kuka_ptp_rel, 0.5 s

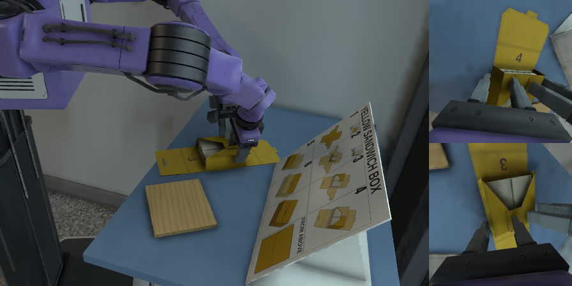R joints 94 20 57 82 -46 -52 48, 515 -20 52, -7 36 -93, -17 91 36, 50. L joints 89 37 63 97 80 52 54, 499 83 45, 7 -33 -94, 18 -92 34, 44. Torso joints 745. Base. Camera 349 -844 592, 10 84 -53, 99 -9 5

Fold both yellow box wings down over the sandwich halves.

R: PTP_REL {A1 0.16, A2 -0.09, A3 -0.16, A4 0.05, A5 -0.19, A6 0.14, A7 0.20}
L: PTP_REL {A1 -0.05, A2 -0.25, A3 0.08, A4 -0.19, A5 0.12, A6 0.04, A7 -0.25}
